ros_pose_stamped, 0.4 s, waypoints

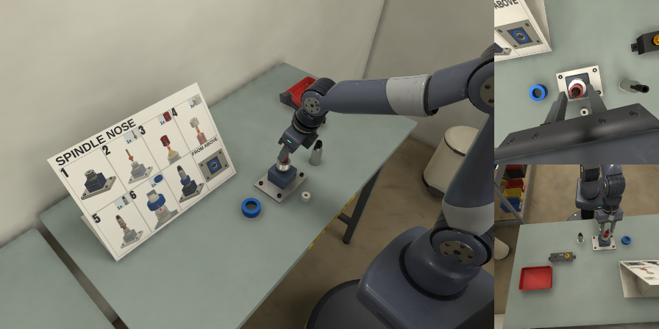R 502 99 134, 29 6 -95, 22 -98 0, 40. Base. Camera 66 616 800, 52 -44 -73, -65 -76 0
pose: {position: {x: 0.5022, y: 0.0988, z: 0.1338}, orientation: {x: -0.983, y: -0.107, z: -0.150, w: 0.017}}
gripper: {position: 0.0396}
base: {forward: 0.0000, left: 0.0000, turn_left: 0.000}

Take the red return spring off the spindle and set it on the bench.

pose: {position: {x: 0.5043, y: 0.0981, z: 0.1262}, orientation: {x: -0.982, y: -0.107, z: -0.152, w: 0.017}}
base: {forward: -0.0001, left: 0.0002, turn_left: 0.000}
